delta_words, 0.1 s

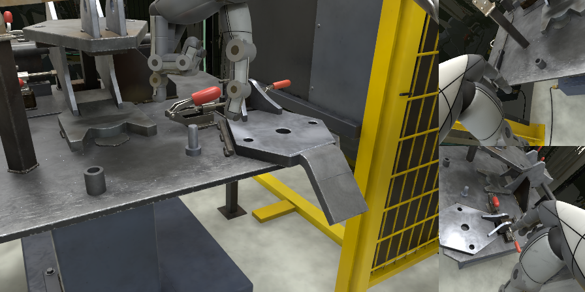R 345 14 819, 0 100 0, -96 0 27, 104, tips 9 -10 133, 25 112 135, 7 113 135, -11 113 131. L -26 125 399, -10 99 -12, 88 4 -47, 53, tips 11 -3 134, 17 -97 136, 7 -47 80, -11 -43 72. Camera 341, 0 42 91, 100 0 0

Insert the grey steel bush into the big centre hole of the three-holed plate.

R right 0 tipaway 0 L left 34 down 22 away 36 tipnear 4 cw 8 tipleft 4 close 11t502491500i500509500m500500500r500500501
